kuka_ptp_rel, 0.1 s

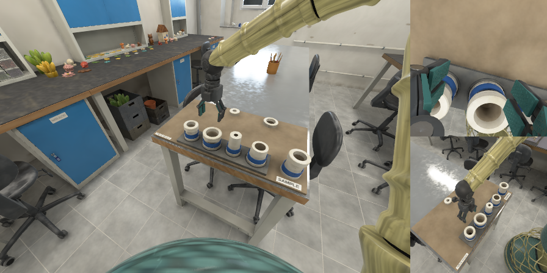R joints 140 11 36 99 -37 -57 73, 731 -18 1005, 1 0 -100, -46 -89 0, 88. Torso joints 546. Base. Camera 134 1 1401, 74 1 -67, 2 -100 0

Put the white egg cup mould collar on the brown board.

PTP_REL {A1 -0.07, A2 -1.54, A3 0.92, A4 -0.21, A5 0.62, A6 0.24, A7 1.25}
